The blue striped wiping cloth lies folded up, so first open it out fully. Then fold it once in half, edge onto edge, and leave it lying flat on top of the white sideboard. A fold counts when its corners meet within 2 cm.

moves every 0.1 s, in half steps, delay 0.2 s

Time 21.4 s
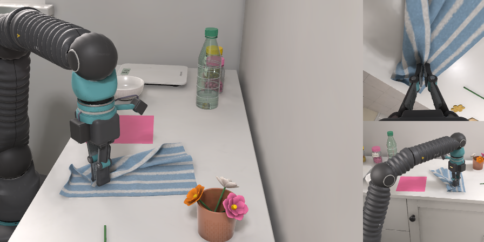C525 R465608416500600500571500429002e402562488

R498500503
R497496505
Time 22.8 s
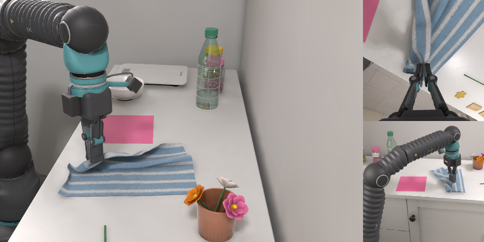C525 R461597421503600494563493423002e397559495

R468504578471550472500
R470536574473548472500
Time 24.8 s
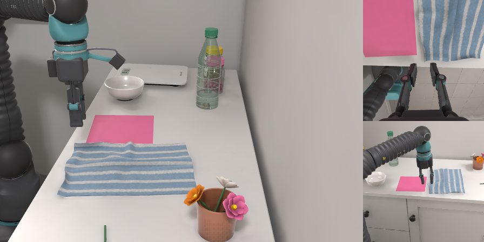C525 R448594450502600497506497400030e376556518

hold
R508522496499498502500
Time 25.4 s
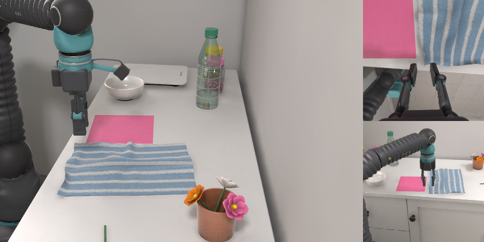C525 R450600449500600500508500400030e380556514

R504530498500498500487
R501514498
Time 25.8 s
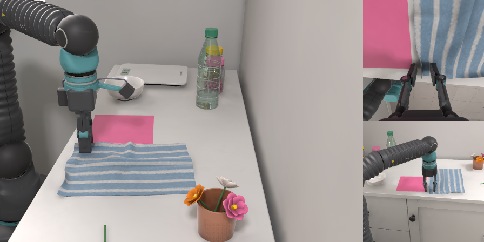C525 R452608448500600500510500401030e381556513

R501500496500500500471
R501500496
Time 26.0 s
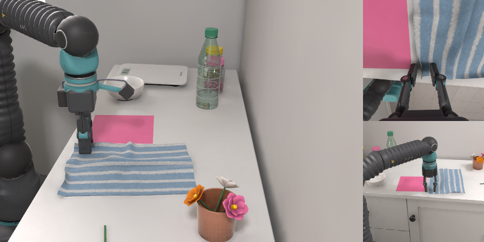C525 R452608447500600500510500401025e381556513

R501500496
R501502496
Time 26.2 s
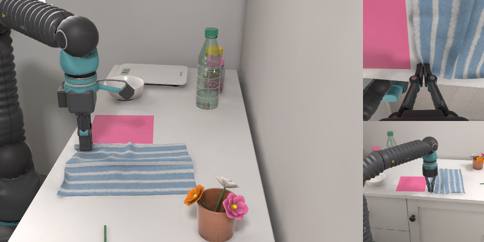C525 R452608447500600500510500401002e381556513

R501500496
R501500496
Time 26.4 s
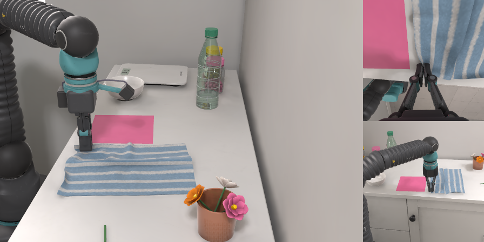C525 R452608446500600500510500401002e382556512

R500498493
R501480484
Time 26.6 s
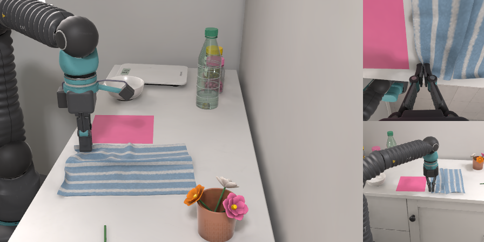C525 R452608446500600500510500401002e382556512

R502458472
R504446459
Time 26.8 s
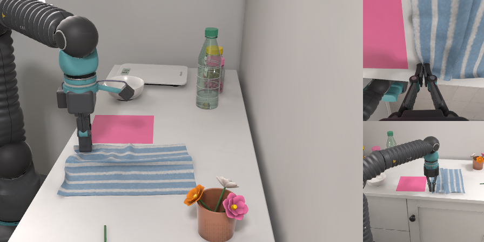C525 R452608445500600500510500401002e382556512

R504442449
R503444439500502500500
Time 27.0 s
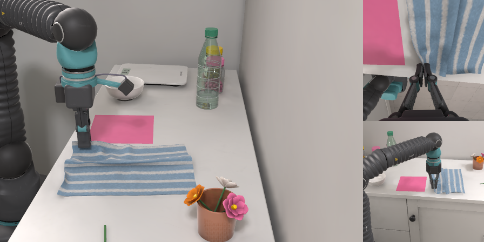C525 R452602441500600500510500401002e384556510

R504452435
R506478429
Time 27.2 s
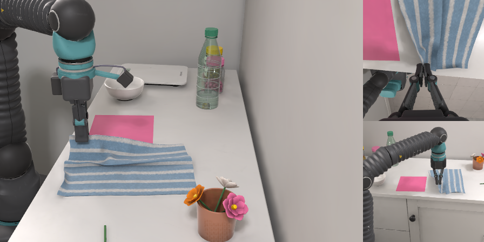C525 R453596436500600500510500401002e387556506

R506504424
R505530426
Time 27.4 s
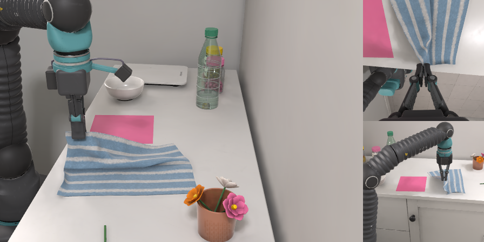C525 R453591428500600500510500400002e391558501

R505544433
R505550443
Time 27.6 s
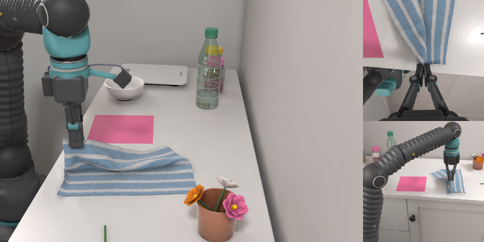C525 R453593420500600501509500400002e395559495

R503546453498502499500
R501528474
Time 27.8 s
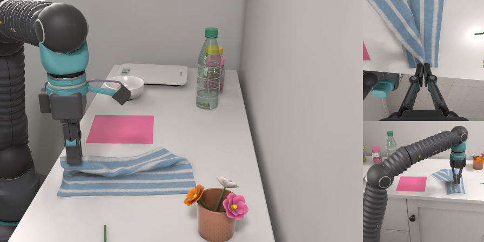C525 R454598413500600500509500400002e398561490

hold
hold
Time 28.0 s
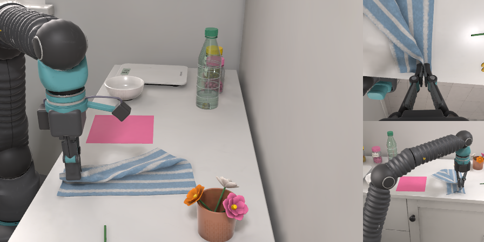C525 R454603409500600500509500400002e399562487

hold
hold
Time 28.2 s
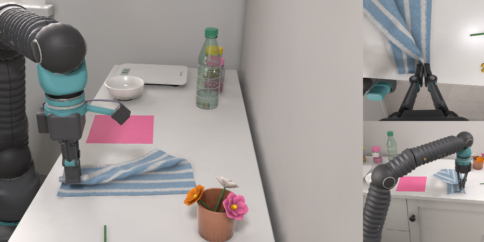C525 R454603408501600500509500400002e399562486

R500516490
R499530480500500500528
R499524484
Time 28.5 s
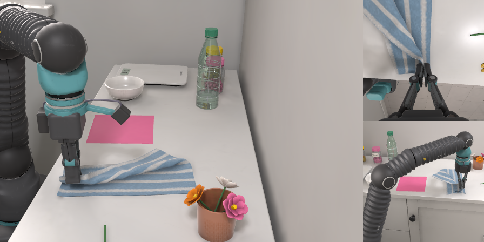C525 R454603408501600500509500400002e399562486

R499508494
hold
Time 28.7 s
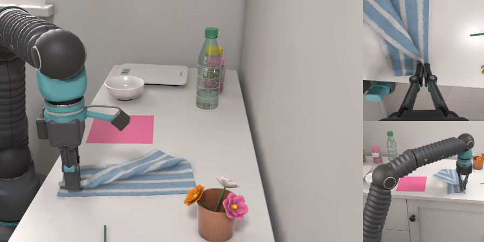C525 R454606406501600500509500400002e400562485

R500500500
hold
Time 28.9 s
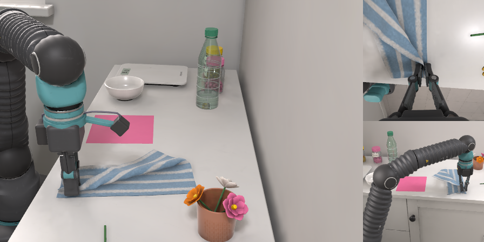C525 R454607406501600500509500400013e400563485

R500496500
R503476499500498500500
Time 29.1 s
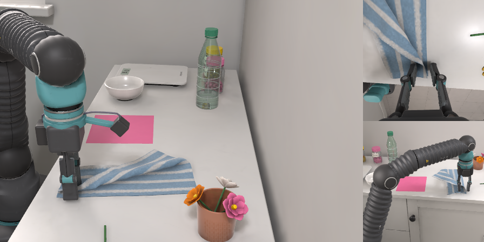C525 R454607406501600500509500400030e400563485

R508452506500494500500
R525436534500478500500
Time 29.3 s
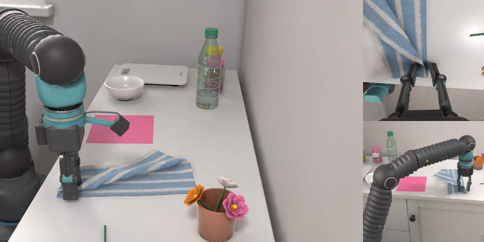C525 R454607406501600500509500400030e400563485

R543436564500462500500
R558454584499450502500
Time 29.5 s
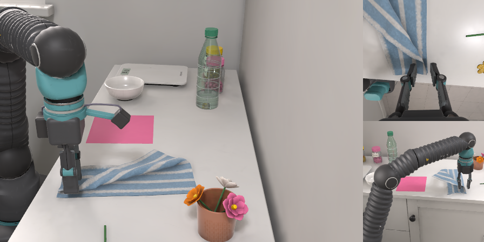C525 R455602406501600500511500401030e400563484

R564478593502444501500
R568498595502442501500
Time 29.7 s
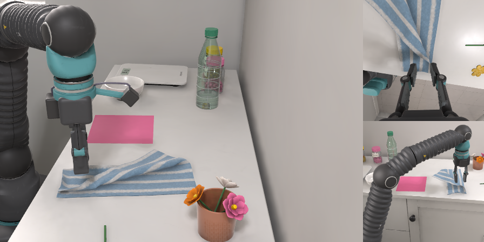C525 R459595412501600500524500403030e402563486

R566506594500442500500
R558512581501448498500
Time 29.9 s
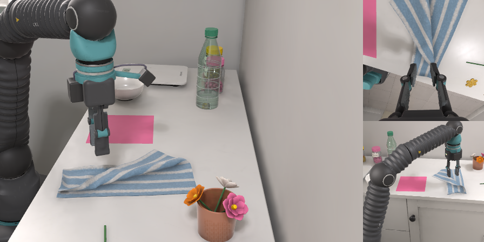C525 R466592422500600500544500410030e403562490

R544514562501460498500
R526512533501478498500
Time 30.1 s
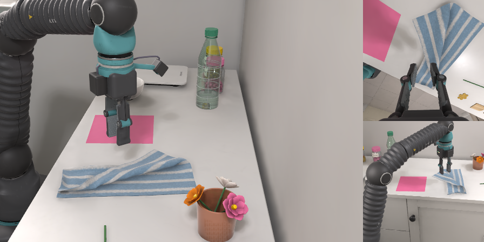C525 R474593432499600499562500422030e404561494

R509504511
R500500500
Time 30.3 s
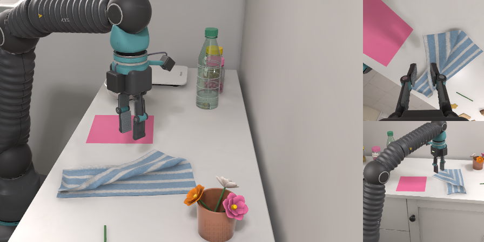C525 R479594439500600499574500432030e404561496

hold
R501504498
